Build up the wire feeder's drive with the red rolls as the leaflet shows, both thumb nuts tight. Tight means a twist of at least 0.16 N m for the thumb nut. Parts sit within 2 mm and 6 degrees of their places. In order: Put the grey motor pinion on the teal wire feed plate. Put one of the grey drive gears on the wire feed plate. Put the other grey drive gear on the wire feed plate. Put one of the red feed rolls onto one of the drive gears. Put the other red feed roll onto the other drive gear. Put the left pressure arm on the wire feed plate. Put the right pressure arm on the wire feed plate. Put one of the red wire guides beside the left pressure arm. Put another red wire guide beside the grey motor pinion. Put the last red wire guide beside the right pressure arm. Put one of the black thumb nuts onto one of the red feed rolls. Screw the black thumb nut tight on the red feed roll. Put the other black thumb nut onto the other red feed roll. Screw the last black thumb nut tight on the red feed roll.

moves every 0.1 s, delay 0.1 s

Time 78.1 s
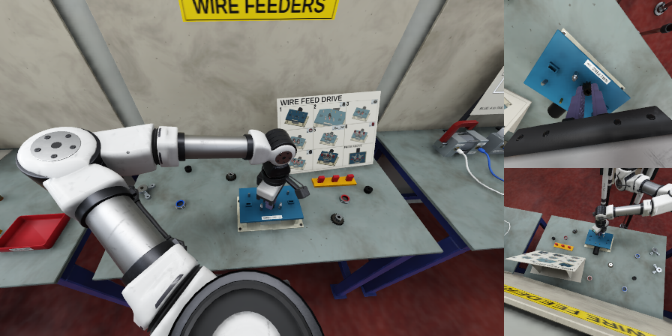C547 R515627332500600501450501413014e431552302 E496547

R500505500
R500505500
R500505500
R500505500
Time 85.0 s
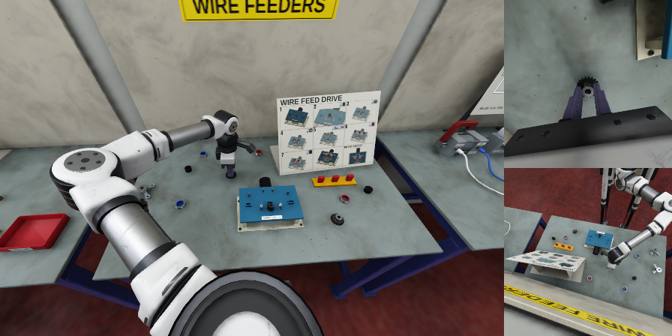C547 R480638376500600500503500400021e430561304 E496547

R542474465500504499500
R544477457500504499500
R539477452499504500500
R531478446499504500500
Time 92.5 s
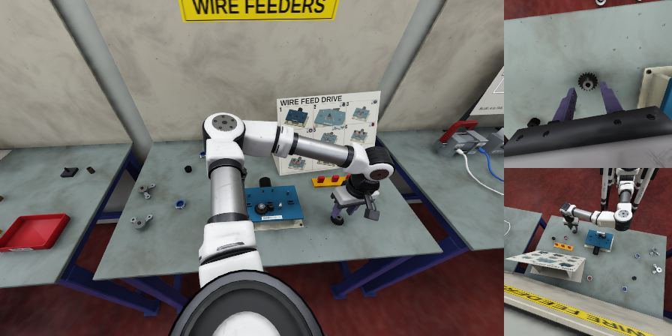C547 R573639331500600500402500479044e485566337 E496547

R500513501
R500514501
R500512501
R501508500
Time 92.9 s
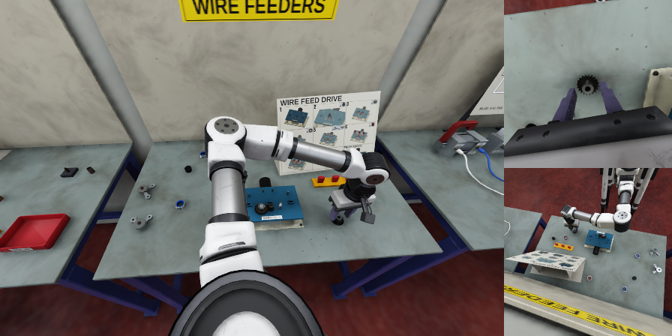C547 R573644331500600500402500480044e485569337 E496547

R500504500
R500503500
hold
hold
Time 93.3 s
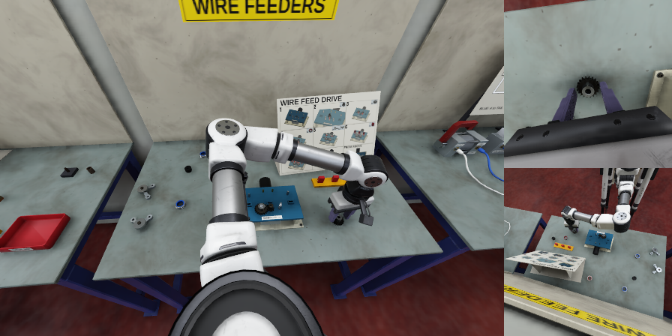C547 R573645331500600500402500480044e486570337 E496547

hold
R500500500500500500460
R500500500500500500460
R500500500500500500460
hold
R500500500500500500464
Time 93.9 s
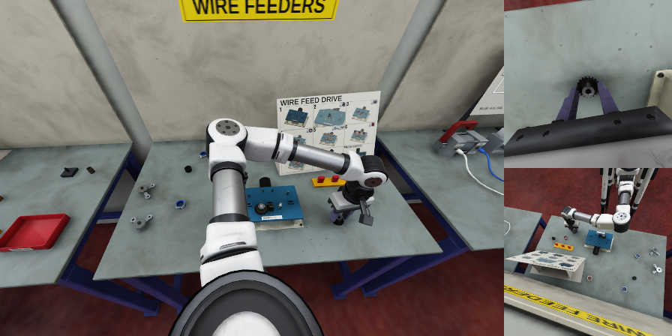C547 R573645331500600500402500480021e486570337 E496547

hold
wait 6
R500493500
R498484500500498500500
R490474501500488500500
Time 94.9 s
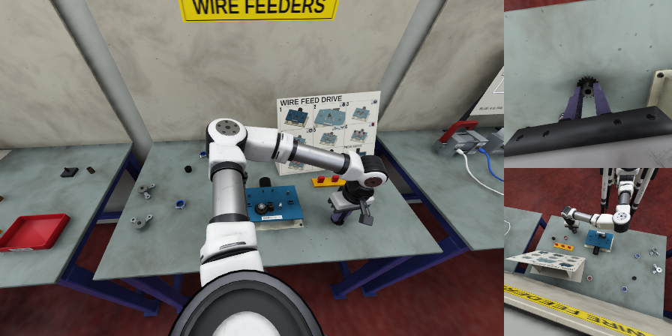C547 R573644331500600500402500480021e485568337 E496547

R480469501500475500500
R465471502500463500500
R452475502500454500500
R445477502500450500500
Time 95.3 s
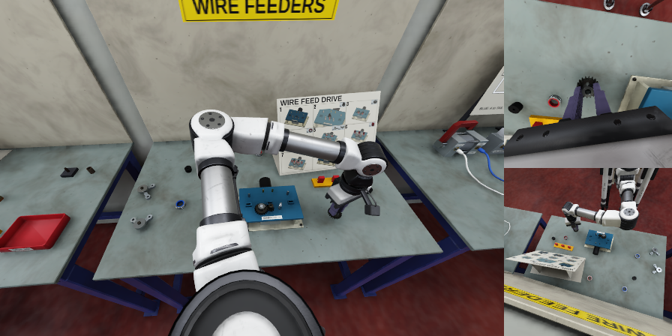C547 R563632332500600500418500443021e471560332 E496547

R444478502500450500500
R445478502499450500500
R446479502499450500500
R451482502499455501500
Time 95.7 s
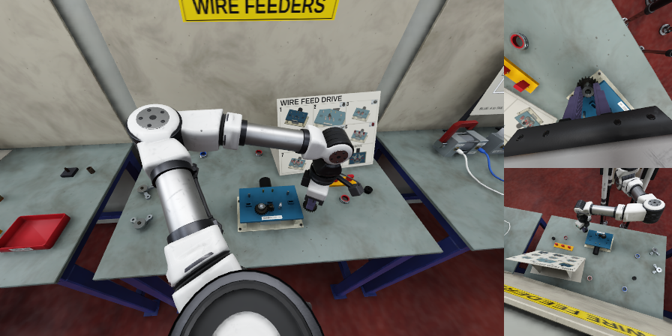C547 R540623332501600500475500403021e449551318 E496547

R459486502500463501500e467489468
R470493502500475501500e476496477
R478500501500485500500e485500484
R488504500e491500491
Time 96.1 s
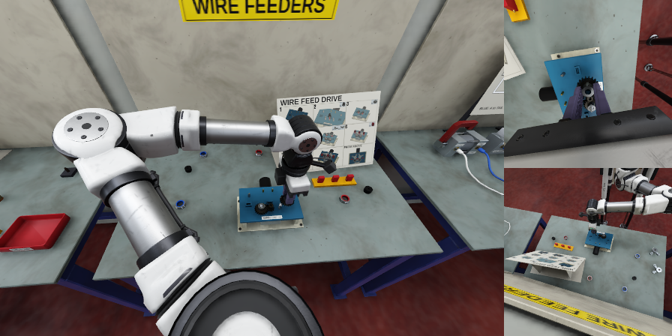C547 R524618333501600500522500402021e438549308 E496547

R495505500
R499504501500500500500
hold
hold
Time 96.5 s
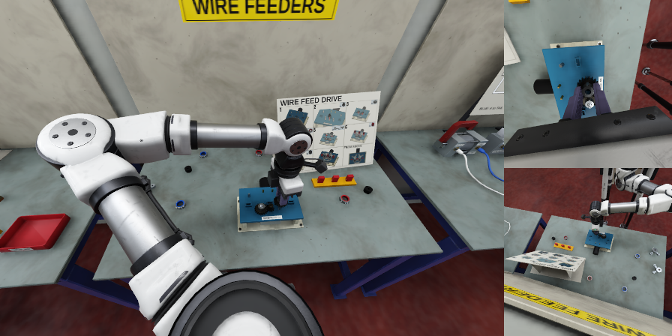C547 R522620333501600500525500403021e437549307 E496547

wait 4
R500500499
R501501499
R501502499500500501500
R501504500
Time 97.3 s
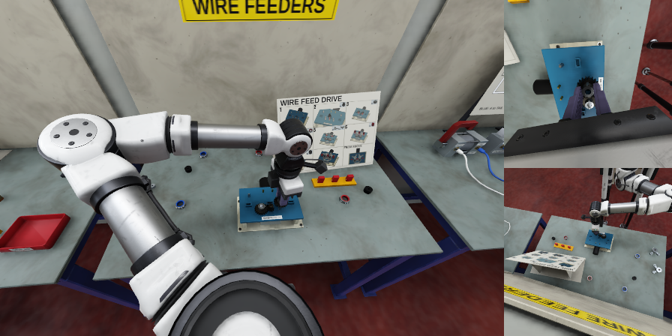C547 R522621333500600500525500403021e437549307 E496547

R500505500
R500505500
R500505500
R500505500
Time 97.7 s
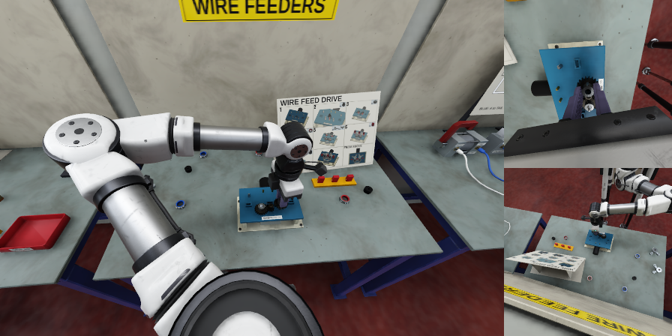C547 R523623333500600500525500403021e438550308 E496547

R500506500
R500506500
R500505500
R500505500
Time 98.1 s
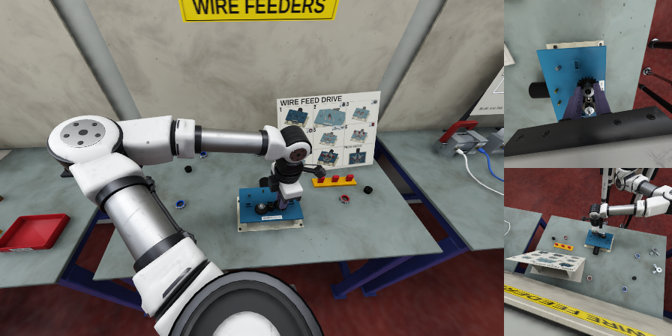C547 R523626333500600500525500403021e438551308 E496547

R500505500
R500506500
R500505499
R500505499
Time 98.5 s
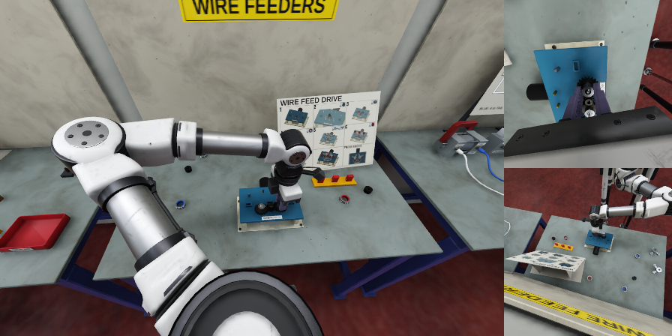C547 R523628333500600500525500403021e438552309 E496547

R500505500
R500506500
R500505500
hold
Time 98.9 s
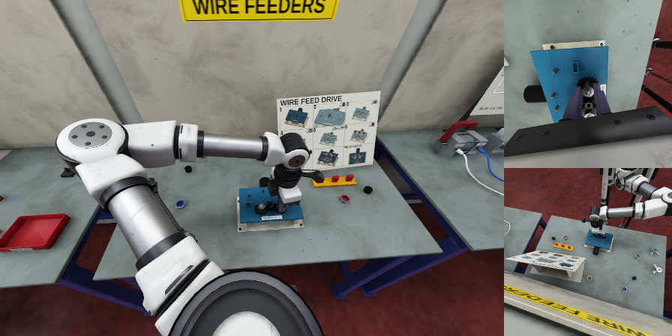C547 R523630333500600500525500403021e438553310 E496547

hold
R500500500
hold
hold
hold
R500500500500500500536
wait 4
